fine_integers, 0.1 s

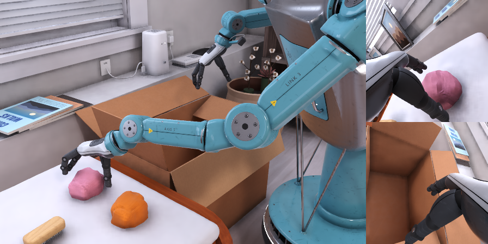R 328 -414 568, -18 0 -98, 98 0 -18, 96, tips 15 -12 123, 21 106 124, 4 106 125. L 751 -16 454, 26 -9 -96, -90 33 -27, 96, tips 15 12 123, 21 -106 124, 4 -106 125. Camera 617 868 989, -13 -91 -40, -99 14 0
32820,-41374,56770,-21275,-21295,1923,9600,1502,-1191,12311,2122,10562,12426,403,10616,12531,75088,-1631,45362,-17029,24266,-3387,9600,1521,1201,12309,2118,-10565,12424,409,-10619,12529

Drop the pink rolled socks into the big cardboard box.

32822,-41376,56732,-21270,-21292,1919,9600,1501,-1189,12311,2123,10560,12426,403,10614,12531,75753,-1906,43003,-17022,24275,-3447,8677,1522,236,12414,2118,-9601,12529,410,-9599,12528
